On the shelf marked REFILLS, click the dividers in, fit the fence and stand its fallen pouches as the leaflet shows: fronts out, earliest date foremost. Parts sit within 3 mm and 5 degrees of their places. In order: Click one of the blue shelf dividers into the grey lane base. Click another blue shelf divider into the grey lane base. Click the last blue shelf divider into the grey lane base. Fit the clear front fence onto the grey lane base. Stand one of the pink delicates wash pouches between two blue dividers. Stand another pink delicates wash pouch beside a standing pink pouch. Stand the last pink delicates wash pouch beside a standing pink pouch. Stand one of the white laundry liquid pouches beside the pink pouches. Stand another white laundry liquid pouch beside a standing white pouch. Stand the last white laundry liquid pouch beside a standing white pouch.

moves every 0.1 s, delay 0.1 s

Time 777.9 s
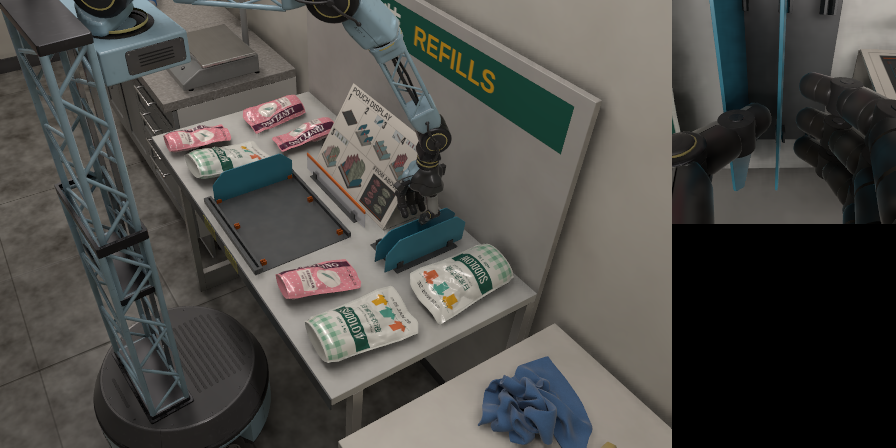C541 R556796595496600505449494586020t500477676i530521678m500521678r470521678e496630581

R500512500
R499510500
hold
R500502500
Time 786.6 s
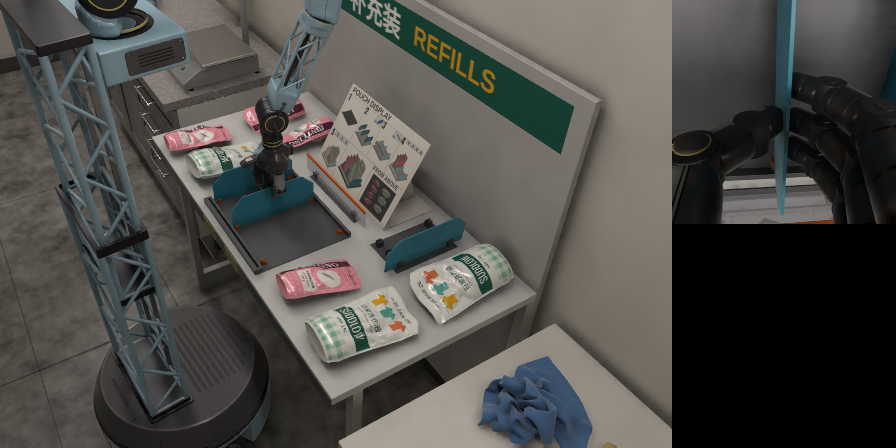C541 R450802632494599508450490586000t500489675i530509678m500510677r470510678e494625627

R499503502
R500504501
R500504500
hold
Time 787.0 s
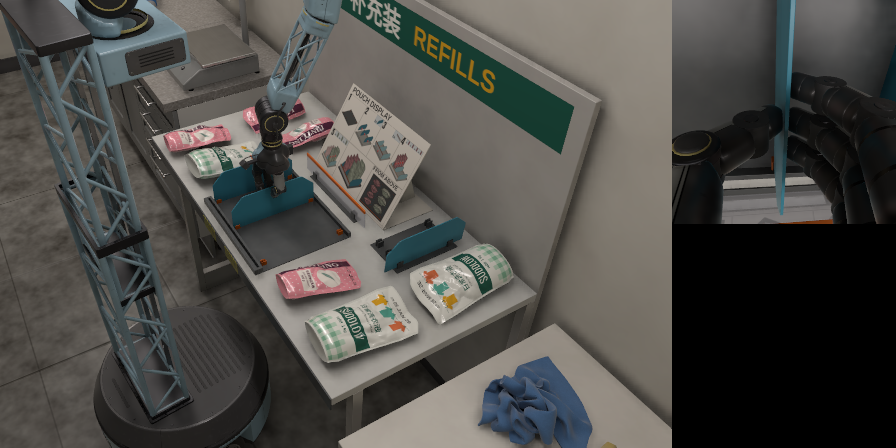C541 R450802632494599508450490586000t500489675i530509677m500509677r470509678e494625627

hold
Rt500510496i500494498m500495498r500494498
Rt500499500i500499500m500499500r500499500
Ri500501500m500501500r500501500
hold
Rt500500499i500501500m500501500r500501500
Rt500499500i500501500m500501500r500501500
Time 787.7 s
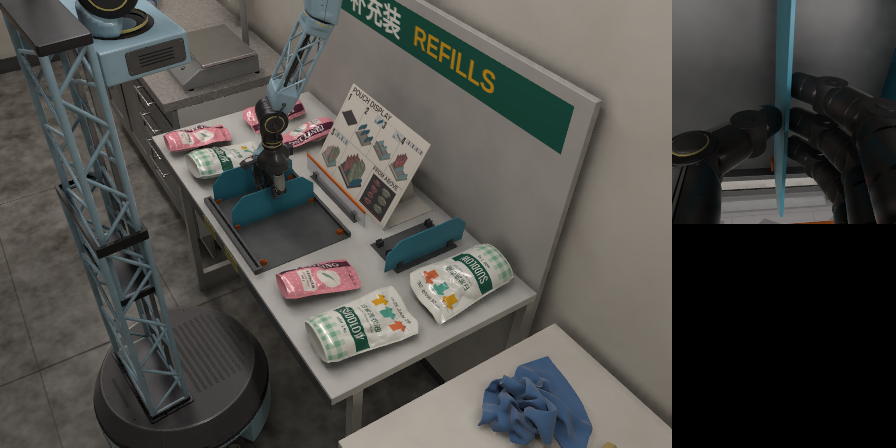C541 R450803632494599508450490586000t500487675i530510678m500511678r470511678e494626627

Rt500495500i500505500m500505500r500505500
Rt500490501i500510500m500509500r500509500
Rt500490501
Rt500494500
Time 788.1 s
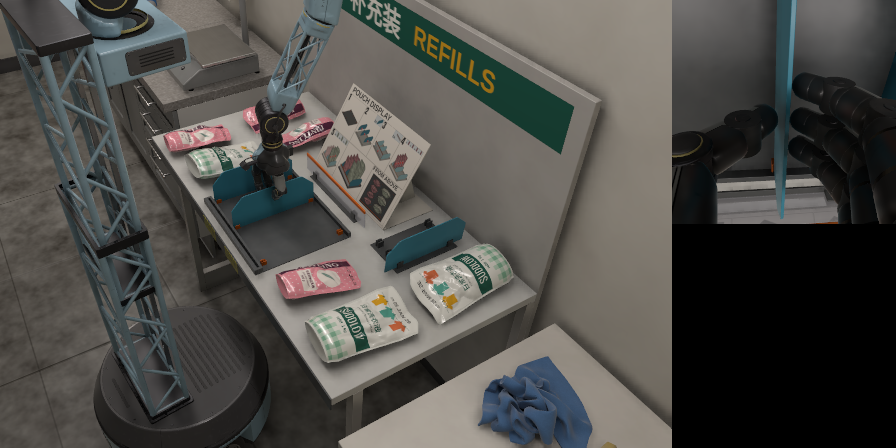C541 R450803632494599508450490586013t500481676i530517678m500517678r470517678e494626627

Rt500498500i500502500
hold
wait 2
R500497500
R500492501
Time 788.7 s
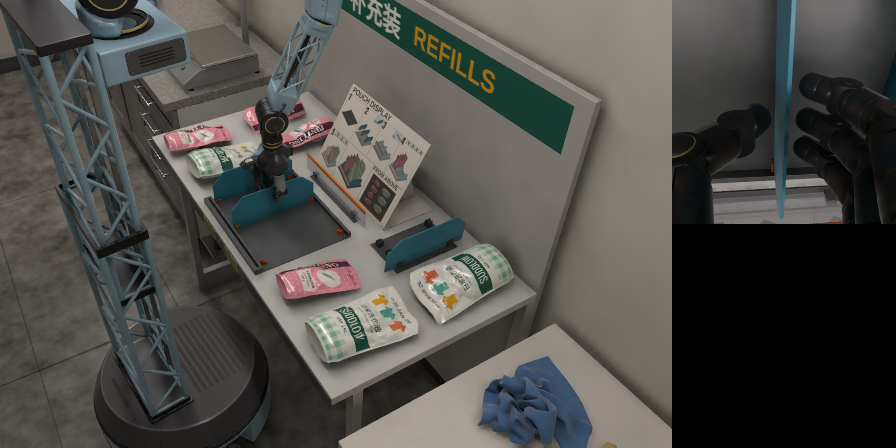C541 R450803632494599508450490586020t500477676i530520678m500520678r470520678e494626627

R501483501e500483496
R501472500
R508466493
R519466484499500499500
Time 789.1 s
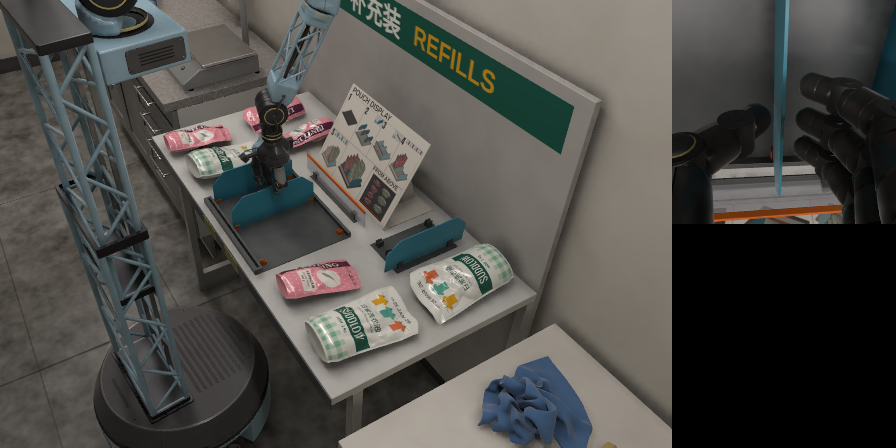C541 R450795632494599508450490586020t500477676i530520678m500520678r470520678e494619626

R531475473
R539488466
R542497461
R544498462499500500500
